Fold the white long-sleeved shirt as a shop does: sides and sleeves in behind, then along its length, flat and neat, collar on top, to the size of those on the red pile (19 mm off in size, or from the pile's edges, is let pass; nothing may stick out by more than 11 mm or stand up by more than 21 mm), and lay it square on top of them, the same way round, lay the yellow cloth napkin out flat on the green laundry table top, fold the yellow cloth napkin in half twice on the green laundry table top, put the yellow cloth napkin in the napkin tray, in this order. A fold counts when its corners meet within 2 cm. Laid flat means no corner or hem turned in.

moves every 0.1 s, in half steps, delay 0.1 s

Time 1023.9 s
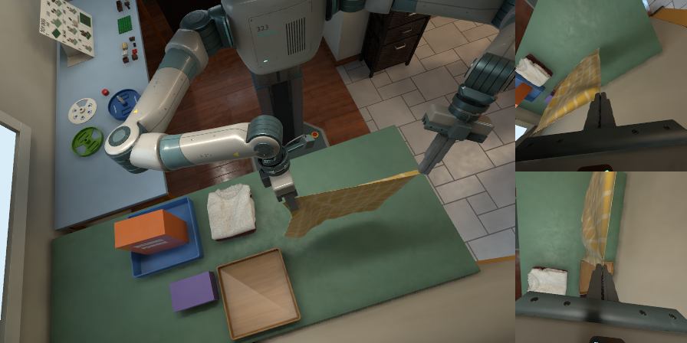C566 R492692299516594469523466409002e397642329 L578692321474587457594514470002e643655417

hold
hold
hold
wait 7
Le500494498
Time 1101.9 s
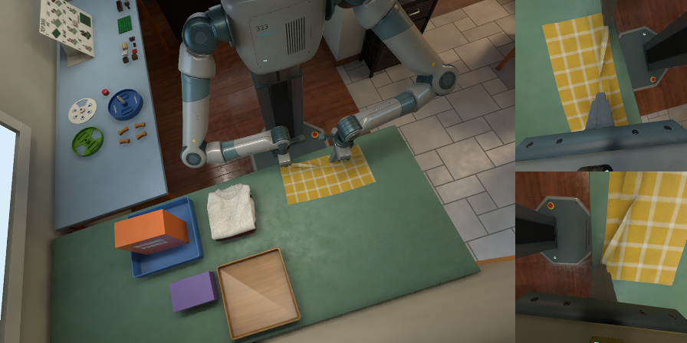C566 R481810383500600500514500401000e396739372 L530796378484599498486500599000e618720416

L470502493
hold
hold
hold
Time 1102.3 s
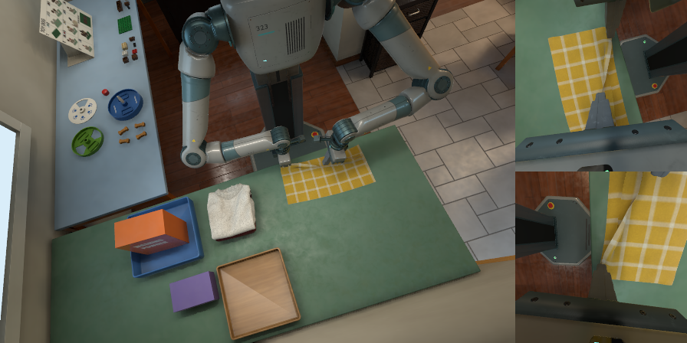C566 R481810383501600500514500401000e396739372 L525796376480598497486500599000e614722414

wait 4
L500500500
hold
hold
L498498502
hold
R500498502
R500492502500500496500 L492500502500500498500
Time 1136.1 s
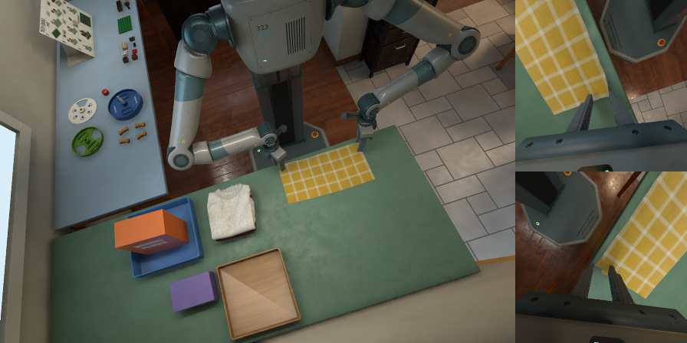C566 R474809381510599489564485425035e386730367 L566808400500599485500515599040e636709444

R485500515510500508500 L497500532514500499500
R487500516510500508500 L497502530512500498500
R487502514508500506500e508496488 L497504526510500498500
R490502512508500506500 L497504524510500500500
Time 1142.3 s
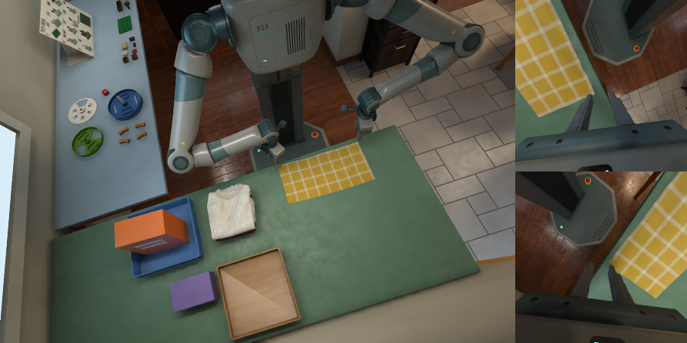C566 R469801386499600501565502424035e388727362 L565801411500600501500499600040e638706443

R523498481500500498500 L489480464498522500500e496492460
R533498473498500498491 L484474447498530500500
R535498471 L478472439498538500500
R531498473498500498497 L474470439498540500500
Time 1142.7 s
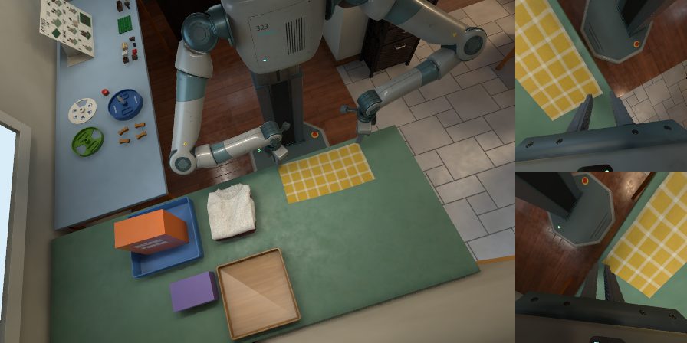C566 R473801383499600501565501424014e391727360 L563797404500600500514500599040e637705438

R527500479 L468470443500542500500
R523502483 L462470445500542500500
R519506485 L456470446500544500500
R517510485500500500496 L454472448500544500500
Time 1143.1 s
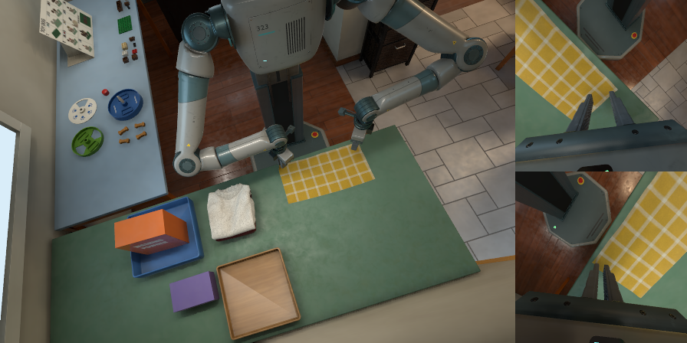C566 R478801379500600500565500424011e395727358 L558793394500600500538500592040e634704427

R515512487 L454474448500542500500
R512512490500500500495 L456476448500542500500
R508510492 L456478450500542500500
R504512496 L454478450500542502500
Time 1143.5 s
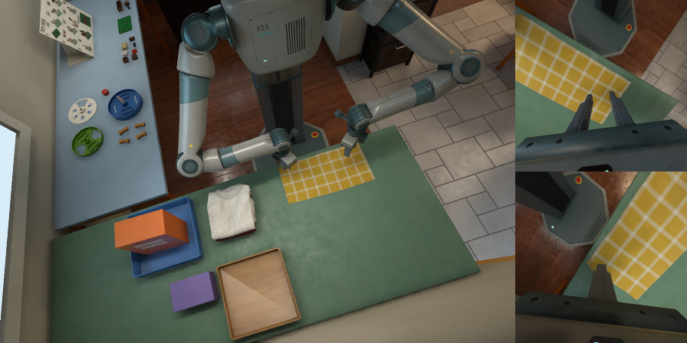C566 R480803376500600500565500424000e398727357 L550788385500600500561500579040e629704414

R502514498 L454482448500542502500
R500516500 L454484448500544500500
R498518500 L454486446498544500500
R498518500 L454486444498542500500
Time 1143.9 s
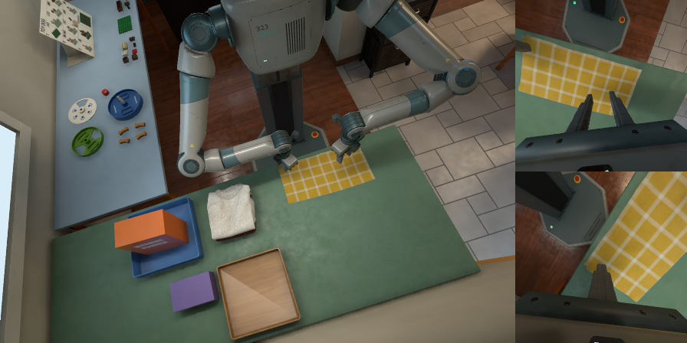C566 R481806376500600500565500424000e399728358 L542786375500600500580500560040e622702402

R500520502 L456488446500540500500
R500522502 L458490450500538500500
R500518502 L465492463500532500500
R500512500 L475496475500522502500
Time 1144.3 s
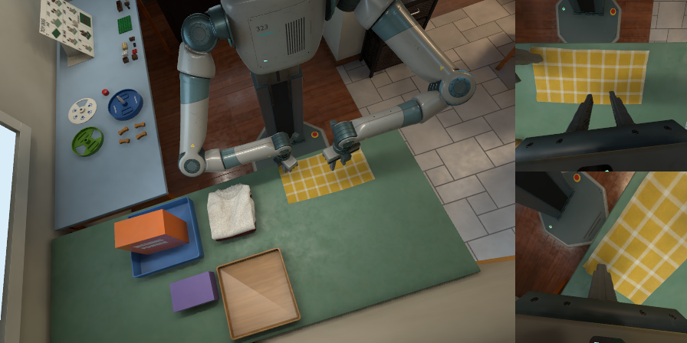C566 R481810376500600500565500424000e399729359 L535784366500600500592500539040e615700392

L486498487500512500500
hold
L500498500498502500500
hold
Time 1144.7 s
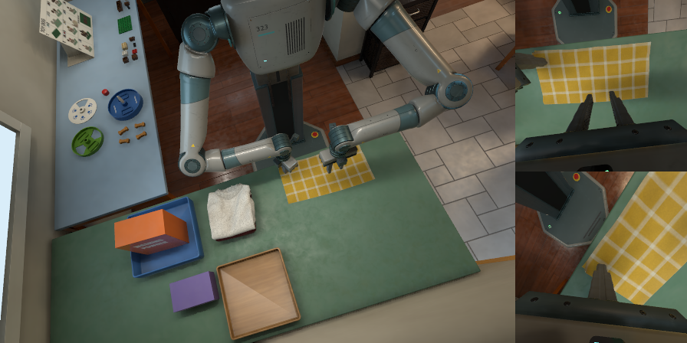C566 R481811375500600500565500424000e399730359 L532784363500600501595500532040e611699388

hold
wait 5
R500500502
R500502502 L500500502
R500504502
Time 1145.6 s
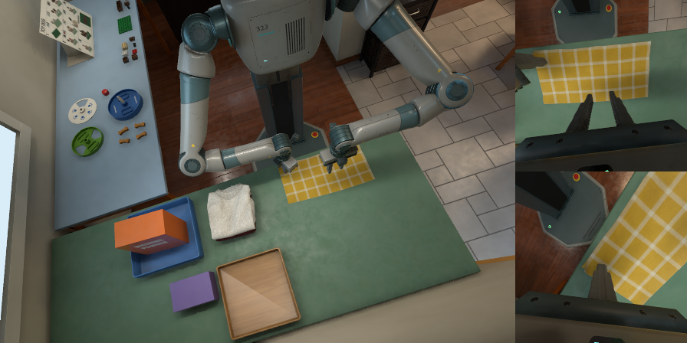C566 R481811375500600500565500424000e399730359 L533784363500600500595500532040e612699388

R500506502
R500504504 L500498502
R498504508
R498502512
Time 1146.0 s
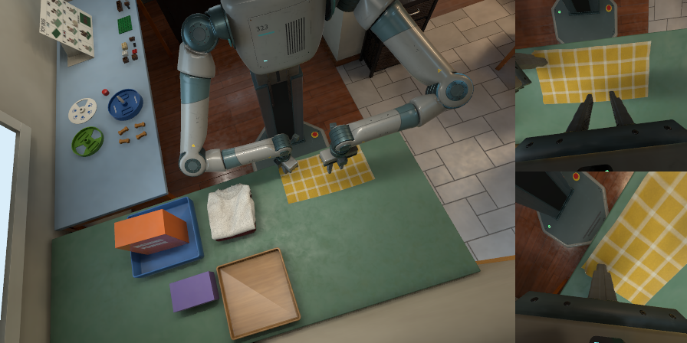C566 R481812375500600500565500424000e399730360 L533784363500600500595500532040e612699388

R495502518
R495502522
R493500524
R493502526
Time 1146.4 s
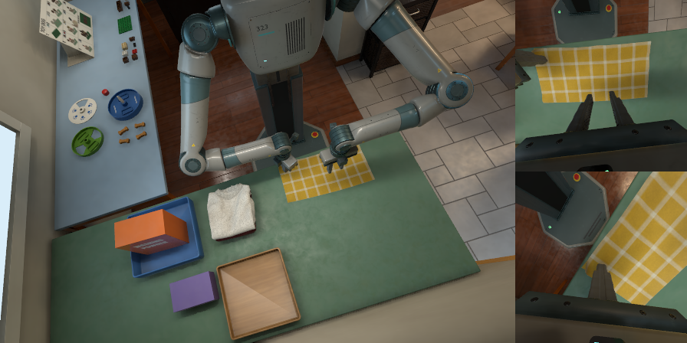C566 R481812377500600500565500424000e399731361 L533784363500600500595500532040e612699388

R491502526
R493500526
R493500526
R493502522
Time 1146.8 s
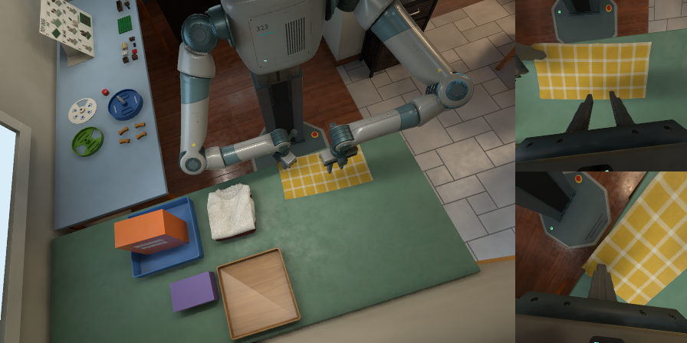C566 R480812381500600500565500424000e398732362 L533784363500600500595500532040e612699388

R495502518
R495502514
hold
hold
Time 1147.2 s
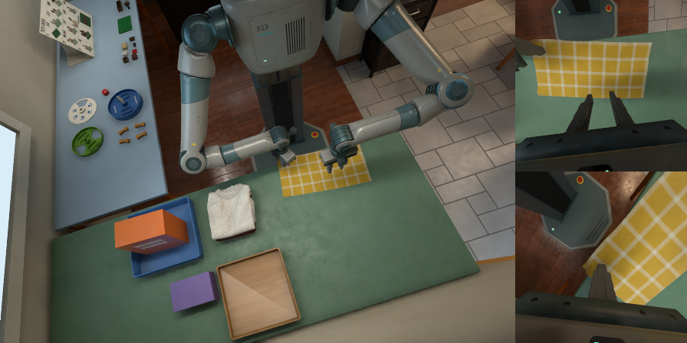C566 R479812384500600500565500424000e398733363 L533784363500600500595500532040e612699388

hold
R498498502
R498494502
R496492504
R494492508
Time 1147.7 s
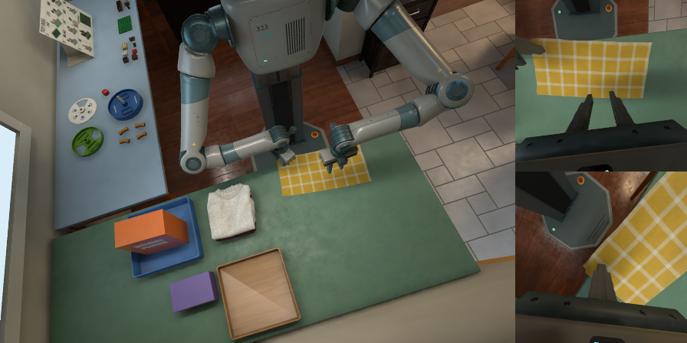C566 R479812385500600500565500424000e398733363 L533784363500600500595500532040e612699388

R488494512
R481498517
R479498519
R477498519
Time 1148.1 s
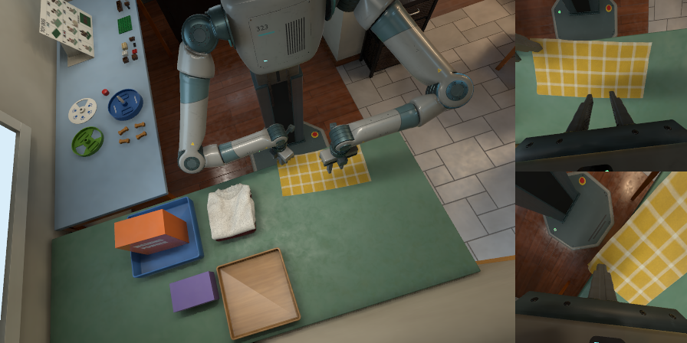C566 R477811387500600500565500424000e396733364 L533784363500600500595500532040e612699388

R479498519
R481500519
R481502517
R481504515
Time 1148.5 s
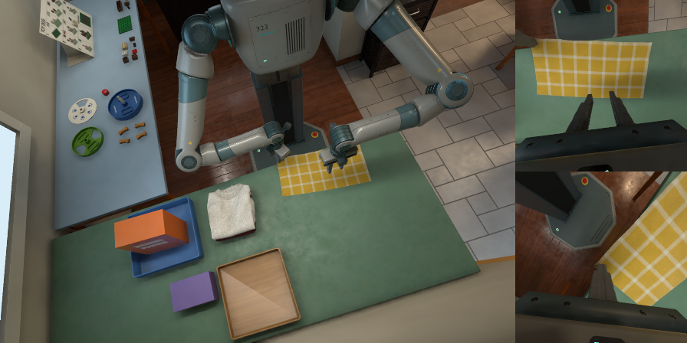C566 R473811390500600500565500424000e393733366 L533784363500600500595500532040e612699388

R483508515
R485510515
R490514512
R494516506
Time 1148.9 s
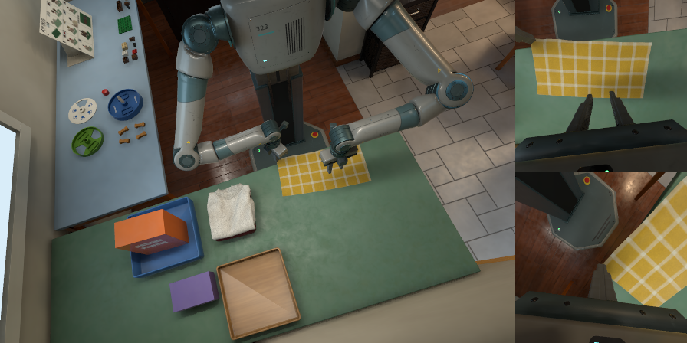C566 R470812392500600500565500424000e390733368 L533784363500600500595500532040e612699388

R496516502
R498512502
R500506502
hold
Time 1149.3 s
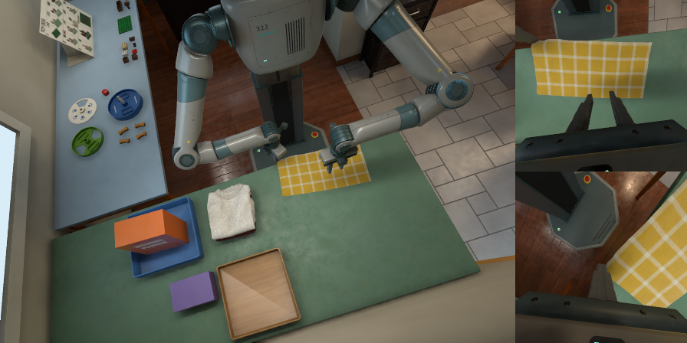C566 R470815392500600500565500424000e390734369 L533784363500600500595500532040e612699388

hold
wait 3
L500498500 B499500500
L502498496 B497500500
L502498492 B495500500
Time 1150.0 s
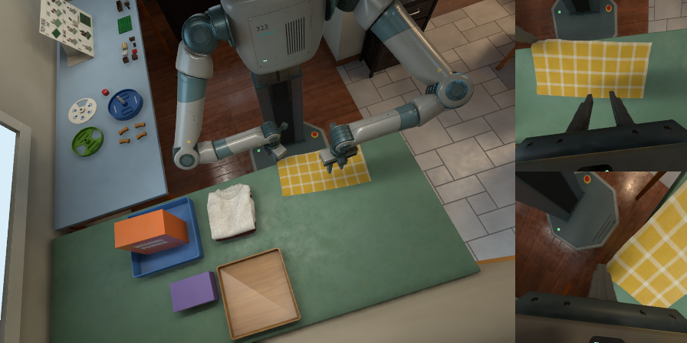C566 R470815392500600500565500424000e390734369 L533784363500600500595500532040e612699388

L502498488 B493500500
L503498482 B491500501
L505498478 B490500501
L505498474 B489500500
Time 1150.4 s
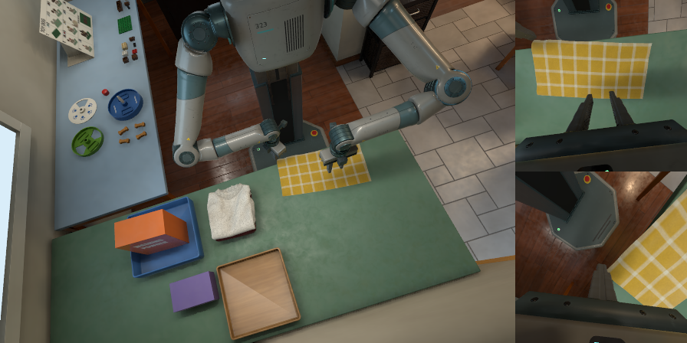C566 R469815396500600500565500424000e389734372 L533784364500600500595500532040e611699391

L507498470 B487500500
L507498466 B486500501
L507498464 B485500501
L507498464 B484500500
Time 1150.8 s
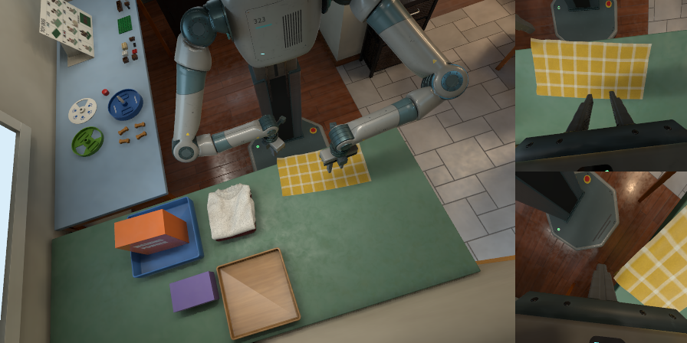C566 R468815401500600500566500424000e388734377 L533784364500600500595500532040e609697395

L507498462 B484500500
L507498462 B485500501
L509498462 B485500501
R500500500 L509500462 B485500500
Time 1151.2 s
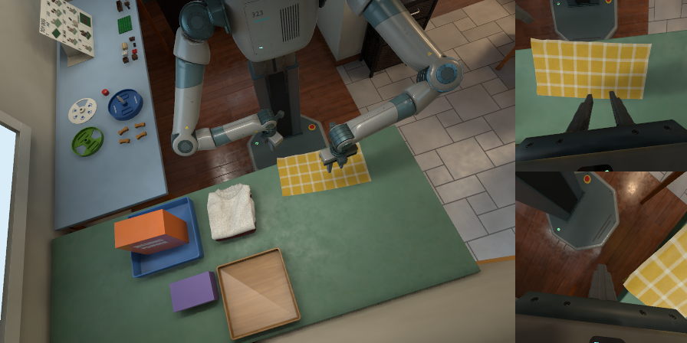C566 R466815408500600500566500425000e386734383 L533784364500600500595500532040e607696400

L509498466 B485500500
L507498468 B486500501
L507498470 B488500501
L505498472 B489500500
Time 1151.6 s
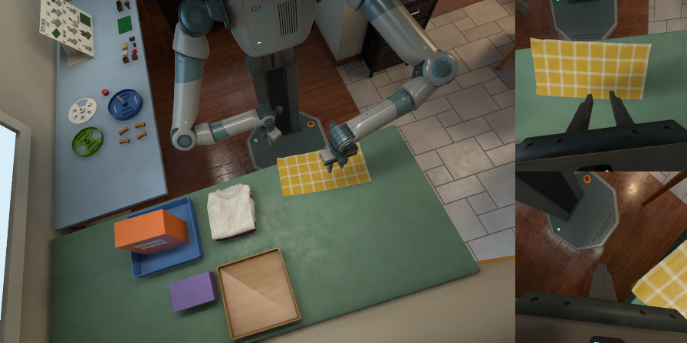C566 R465815414500600500566500425000e385734389 L533784364500600500595500533040e604695405

L505498476 B491500500
L503498482 B492500501
L505498486 B494500501
L502498490 B496500500
